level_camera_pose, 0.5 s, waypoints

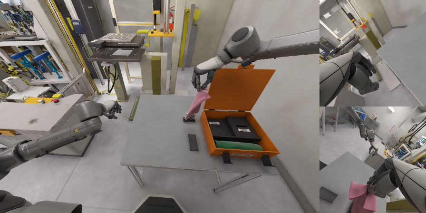R 196 305 442, -1 100 1, -99 -1 10, 0, tips 16 37 134, 24 52 135, 6 52 135, -11 51 132. L -271 511 451, 3 98 17, -13 18 -98, 27, tips 15 -29 134, 25 -72 135, 6 -72 135, -11 -72 132. Base. Camera 1449, 0 70 71, 100 0 0
R549576360499600501401499510000t500500500i500500500m500500500r500500500 L432628363503598517487518402027t500500500i500500500m500500500r500500500 B500500500

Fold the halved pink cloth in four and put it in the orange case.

R580575355500600500400500506000t502518494i498491496m501496497 L432628363503598517487518402028r500501500 B501500500
